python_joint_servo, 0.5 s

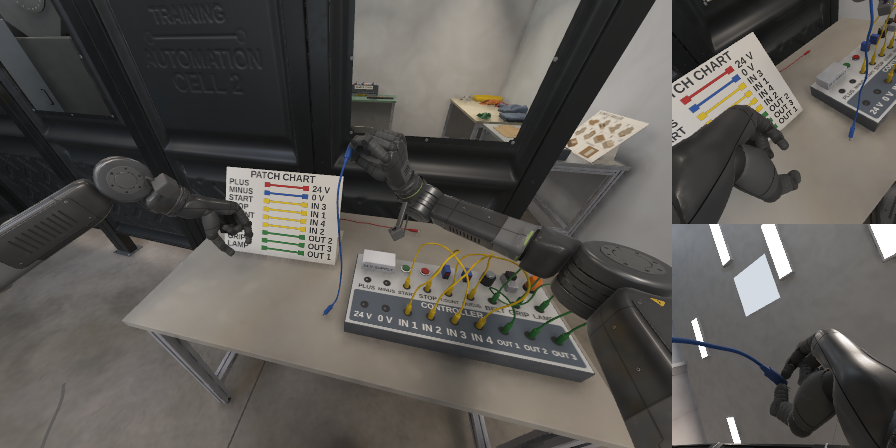R joints 86 34 -87 75 47 69 10, 541 -25 1246, 36 87 32, -63 -2 78, 2, tips 18 33 107, 18 56 109, 6 45 63, -10 43 56, -22 42 51. L joints 81 61 -62 101 101 -70 11, 476 217 1046, -20 -27 -94, -83 56 1, 17, tips 15 -25 124, 16 -69 125, 6 -44 74, -10 -40 66, -21 -39 60. Torso joints 282. Base. Head 0 34. Camera 106 1 1386, 80 0 -61, 0 -100 0
right.servo_j([1.494, 0.585, -1.515, 1.316, 0.816, 1.205, 0.179])
right.gripper.move(0.002)
right.move_thumb(0.018, 0.033, 0.107)
right.move_index(0.018, 0.056, 0.109)
right.move_middle(0.006, 0.045, 0.063)
right.move_ring(-0.010, 0.043, 0.056)
right.move_little(-0.022, 0.042, 0.051)
left.servo_j([1.412, 1.068, -1.085, 1.764, 1.771, -1.219, 0.184])
left.gripper.move(0.017)
left.move_thumb(0.015, -0.025, 0.124)
left.move_index(0.016, -0.069, 0.125)
left.move_middle(0.006, -0.044, 0.074)
left.move_ring(-0.010, -0.040, 0.066)
left.move_little(-0.021, -0.039, 0.060)
torso.move(0.282)
base.move(0.000, 0.000, 0.000)
head.move(-0.001, 0.601)

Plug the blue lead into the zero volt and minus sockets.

right.servo_j([1.505, 0.404, -1.500, 1.170, 0.814, 1.165, 0.167])
right.gripper.move(0.000)
right.move_thumb(0.020, 0.050, 0.097)
right.move_index(0.022, 0.040, 0.098)
right.move_ring(-0.010, 0.043, 0.057)
right.move_little(-0.021, 0.041, 0.052)
left.servo_j([1.284, 0.860, -1.193, 1.602, 1.658, -1.039, 0.079])
left.move_thumb(0.015, -0.024, 0.124)
left.move_index(0.015, -0.070, 0.125)
left.move_ring(-0.010, -0.041, 0.066)
left.move_little(-0.022, -0.039, 0.059)
torso.move(0.283)
head.move(-0.003, 0.601)
